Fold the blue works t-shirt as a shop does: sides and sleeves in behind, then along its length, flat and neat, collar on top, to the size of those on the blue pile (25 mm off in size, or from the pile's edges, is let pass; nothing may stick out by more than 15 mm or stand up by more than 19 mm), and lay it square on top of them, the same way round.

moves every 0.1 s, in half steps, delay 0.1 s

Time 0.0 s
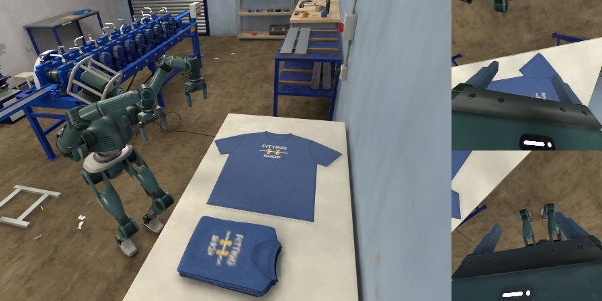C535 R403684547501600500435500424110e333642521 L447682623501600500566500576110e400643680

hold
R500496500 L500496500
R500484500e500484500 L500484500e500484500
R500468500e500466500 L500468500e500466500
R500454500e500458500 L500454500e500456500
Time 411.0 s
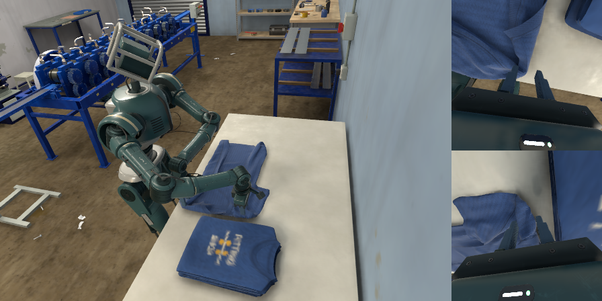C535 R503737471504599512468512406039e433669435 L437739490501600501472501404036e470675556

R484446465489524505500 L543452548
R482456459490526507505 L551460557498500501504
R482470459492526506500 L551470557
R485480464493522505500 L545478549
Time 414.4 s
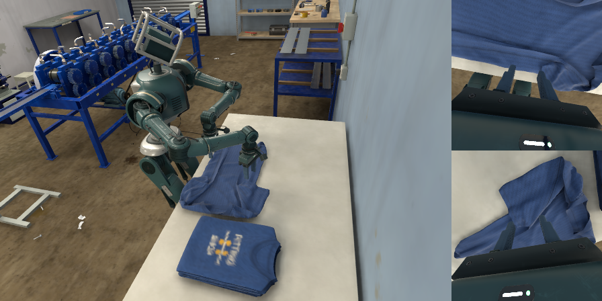C535 R513722510500600499442500419050e443661480 L467725558500600499472499404045e498668625

B500512500
B500507500
hold
hold
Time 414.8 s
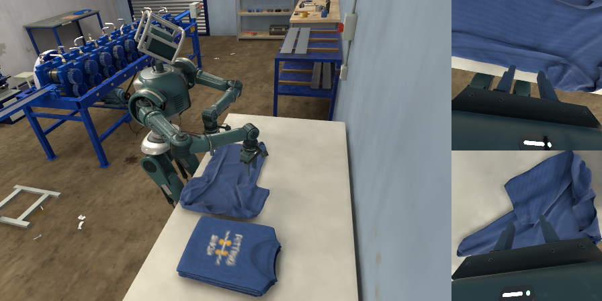C535 R514722515500600499442500419050e445660486 L468725563500600499472499404045e500668631

R489500495500508500504 L512500514
R480500492500518500509 L523500530
R473502489500524500500 L533502541
R469504487500526500507 L535502544500500500503
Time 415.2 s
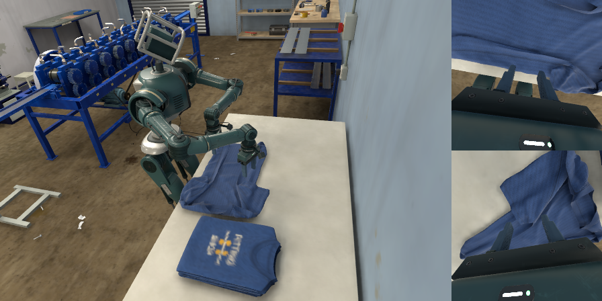C535 R511722513500600499435500424059e443660484 L471725567500600499472499404045e501667634

R465504488500528500500 L537502547
R462504487500532500506 L539504551
R461506485500534500500 L540506552
R463510484500534500506 L542506554
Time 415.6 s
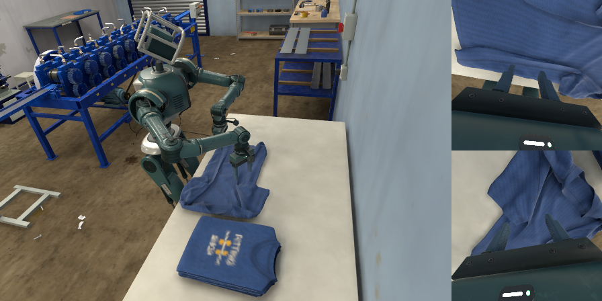C535 R503723510500600499419500441072e436661480 L480726578500600499472499404048e504667647

R460512484500534500500 L543508556
R458512485500534500506 L542510558
R458512485500536500500 L541510557
R458514485501536502505 L542510554500500500503
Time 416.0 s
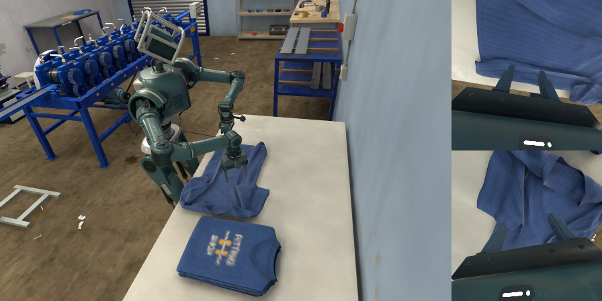C535 R494726507501600499407500464084e427661476 L489727590500600499472499404048e505666662

R461518485501534502500 L542512554
R461518485500534500504 L539516553
R459520487498536501500 L539520553
R458524488500536500504 L538526552502500499500
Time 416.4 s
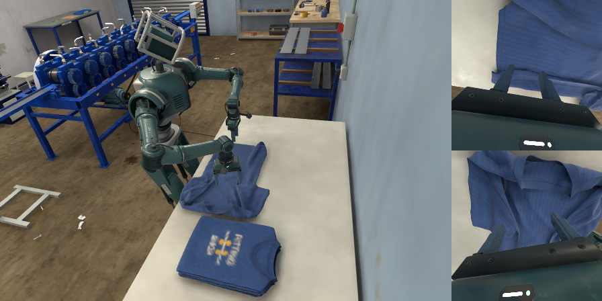C535 R485730503500600500400500491093e419662473 L498730602500600498472498404051e503666675

R458530488500536500500 L538538552
R459534487500534500500 L534548550
R466538489500530500500 L526552538
R474540491500524500500 L519552524e492512513
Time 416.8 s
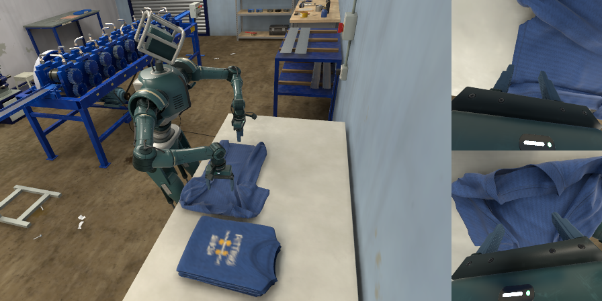C535 R476736501500600500402500518097e410662471 L505739613500600499472499404051e499667685

R485544496500514500500 L508550512
R493548497500506500503 L502546503
R497550499 L500544500
R499550498 L502538499
